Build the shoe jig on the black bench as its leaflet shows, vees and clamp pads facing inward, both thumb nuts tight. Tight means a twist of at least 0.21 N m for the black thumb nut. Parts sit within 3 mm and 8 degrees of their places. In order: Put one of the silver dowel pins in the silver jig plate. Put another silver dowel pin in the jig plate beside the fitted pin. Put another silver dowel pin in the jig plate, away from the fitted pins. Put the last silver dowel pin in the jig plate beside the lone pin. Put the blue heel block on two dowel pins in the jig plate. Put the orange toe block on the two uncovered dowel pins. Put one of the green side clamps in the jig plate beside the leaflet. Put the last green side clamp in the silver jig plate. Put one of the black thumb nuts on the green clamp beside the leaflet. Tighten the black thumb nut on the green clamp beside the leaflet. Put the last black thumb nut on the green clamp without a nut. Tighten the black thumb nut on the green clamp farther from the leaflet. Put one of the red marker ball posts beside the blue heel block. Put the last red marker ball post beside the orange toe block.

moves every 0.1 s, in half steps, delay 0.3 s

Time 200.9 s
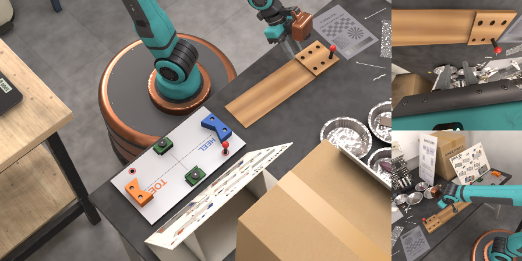C559 R567851527548580464559501581029

R569542553502484499500
R557540536502488499500
R540536518
R527528505
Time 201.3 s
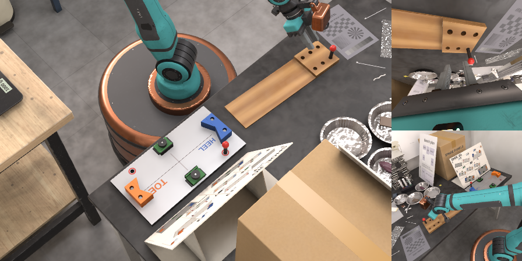C559 R583858541553580471546501589029

R513518500
hold
hold
hold
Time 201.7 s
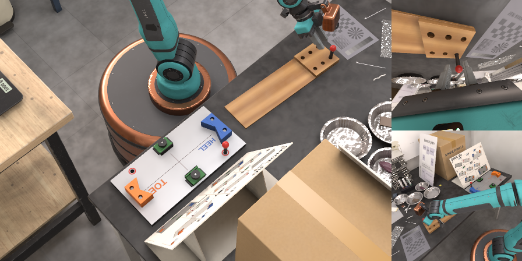C559 R592864546554580475542500591029

R512514492
R525532486
R532546483
R531544486
